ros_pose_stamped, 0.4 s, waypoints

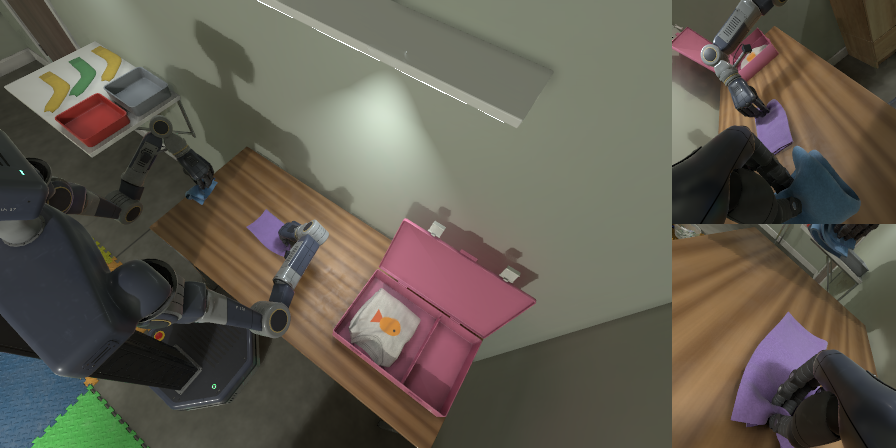R 496 -185 19, 0 1 -100, 3 100 1, 5, tips 14 35 125, 21 56 126, 4 54 125, -12 49 122, -27 50 109. L 435 163 163, 0 0 -100, 0 100 0, 9, tips 14 -27 125, 17 -50 125, 3 -51 127, -12 -48 122, -28 -49 109. Base. Camera 118 -602 1161, 43 25 -87, 59 -81 6
right_pose: {position: {x: 0.4963, y: -0.1850, z: 0.0187}, orientation: {x: 0.017, y: 1.000, z: 0.003, w: 0.001}}
right_gripper: {position: 0.0047}
right_thumb: {thumb_x: 0.0138, thumb_y: 0.0354, thumb_z: 0.1251}
right_index: {index_x: 0.0207, index_y: 0.0560, index_z: 0.1257}
right_middle: {middle_x: 0.0041, middle_y: 0.0543, middle_z: 0.1255}
right_ring: {ring_x: -0.0124, ring_y: 0.0485, ring_z: 0.1223}
right_little: {little_x: -0.0273, little_y: 0.0497, little_z: 0.1087}
left_pose: {position: {x: 0.4345, y: 0.1631, z: 0.1628}, orientation: {x: 0.000, y: -1.000, z: -0.001, w: 0.002}}
left_gripper: {position: 0.0092}
left_thumb: {thumb_x: 0.0140, thumb_y: -0.0266, thumb_z: 0.1255}
left_index: {index_x: 0.0169, index_y: -0.0505, index_z: 0.1254}
left_middle: {middle_x: 0.0026, middle_y: -0.0512, middle_z: 0.1270}
left_ring: {ring_x: -0.0124, ring_y: -0.0479, ring_z: 0.1218}
left_little: {little_x: -0.0280, little_y: -0.0492, little_z: 0.1094}
base: {forward: 0.0000, left: 0.0000, turn_left: 0.000}

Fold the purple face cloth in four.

right_pose: {position: {x: 0.4966, y: -0.1840, z: 0.0257}, orientation: {x: 0.017, y: 1.000, z: 0.001, w: -0.001}}
right_gripper: {position: 0.0000}
right_thumb: {thumb_x: 0.0157, thumb_y: 0.0514, thumb_z: 0.1201}
right_index: {index_x: 0.0207, index_y: 0.0480, index_z: 0.1227}
right_middle: {middle_x: 0.0042, middle_y: 0.0494, middle_z: 0.1235}
right_ring: {ring_x: -0.0123, ring_y: 0.0477, ring_z: 0.1220}
right_little: {little_x: -0.0272, little_y: 0.0496, little_z: 0.1087}
left_pose: {position: {x: 0.4348, y: 0.1627, z: 0.1628}, orientation: {x: 0.000, y: -1.000, z: -0.001, w: 0.002}}
left_gripper: {position: 0.0000}
left_thumb: {thumb_x: 0.0170, thumb_y: -0.0546, thumb_z: 0.1165}
left_index: {index_x: 0.0195, index_y: -0.0364, index_z: 0.1198}
left_middle: {middle_x: 0.0045, middle_y: -0.0410, middle_z: 0.1218}
left_ring: {ring_x: -0.0122, ring_y: -0.0470, ring_z: 0.1213}
left_little: {little_x: -0.0277, little_y: -0.0499, little_z: 0.1094}
base: {forward: -0.0001, left: 0.0001, turn_left: 0.000}
